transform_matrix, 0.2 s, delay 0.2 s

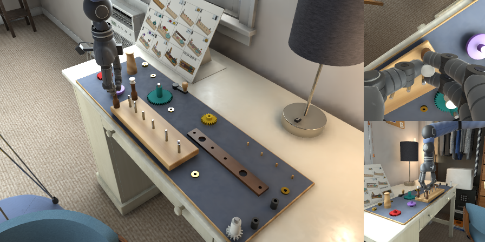R 569 -107 122, 0 1 -100, 43 90 0, 0, tips 0 -12 176, 15 8 175, -15 10 176. Base. Camera 402 -949 701, 33 67 -66, 89 -45 -1
matrix: -0.905 0.426 -0.003 0.569 0.426 0.905 0.007 -0.107 0.006 0.005 -1.000 0.122; gripper: 0.000; thumb: 0.000 -0.012 0.176; index: 0.015 0.008 0.175; middle: -0.015 0.010 0.176
base: 0.000 0.000 0.000

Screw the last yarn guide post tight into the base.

matrix: -0.435 0.900 -0.001 0.569 0.900 0.435 0.001 -0.105 0.001 -0.001 -1.000 0.121; thumb: 0.000 0.010 0.164; index: 0.015 -0.004 0.170; middle: -0.015 -0.003 0.170
